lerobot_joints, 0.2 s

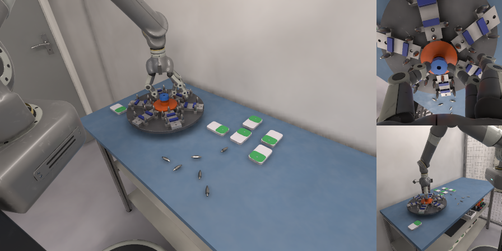R joints -13 54 -32 96 28 49 21, 628 -112 117, 1 0 -100, 28 -96 1, 35, tips 0 -31 176, 30 96 176, 0 27 178, -30 96 175. Torso joints 941. Base. Camera -147 -376 556, 78 16 -61, 17 -98 -5
{"j1.pos": -12.7, "j2.pos": 54.3, "j3.pos": -32.5, "j4.pos": 95.9, "j5.pos": 28.0, "j6.pos": 48.5, "j7.pos": 20.6, "grip.pos": 23, "thumb_x.pos": 0.0, "thumb_y.pos": -31.0, "thumb_z.pos": 175.9, "index_x.pos": 30.3, "index_y.pos": 96.4, "index_z.pos": 175.6, "middle_x.pos": 0.0, "middle_y.pos": 27.4, "middle_z.pos": 177.8, "ring_x.pos": -30.3, "ring_y.pos": 96.2, "ring_z.pos": 175.3, "t1.pos": 941.0, "forward.pos": 0.0, "left.pos": 0.0, "turn_left.pos": 0.0}

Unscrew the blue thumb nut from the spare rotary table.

{"j1.pos": -8.2, "j2.pos": 52.3, "j3.pos": -26.1, "j4.pos": 95.5, "j5.pos": 20.5, "j6.pos": 46.3, "j7.pos": 1.3, "grip.pos": 13, "thumb_x.pos": 0.0, "thumb_y.pos": -18.7, "thumb_z.pos": 172.4, "index_x.pos": 30.3, "index_y.pos": 94.4, "index_z.pos": 176.6, "middle_x.pos": 0.0, "middle_y.pos": 10.7, "middle_z.pos": 172.2, "ring_x.pos": -30.3, "ring_y.pos": 94.2, "ring_z.pos": 176.3, "t1.pos": 940.9, "forward.pos": 0.0, "left.pos": 0.0, "turn_left.pos": 0.0}
